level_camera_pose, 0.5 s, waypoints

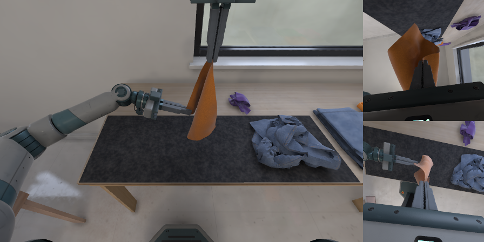R 82 191 395, 0 100 0, 100 0 4, 2. L 28 432 429, 96 26 -6, 6 0 100, 2. Base. Head 0 49. Camera 658, 0 75 66, 100 0 0
R520548349500600500600500504002 L507608357596526494506500600002 B500500500 E500500

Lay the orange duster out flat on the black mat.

R528553359494600503583503556000 L487600366575566496504501600000
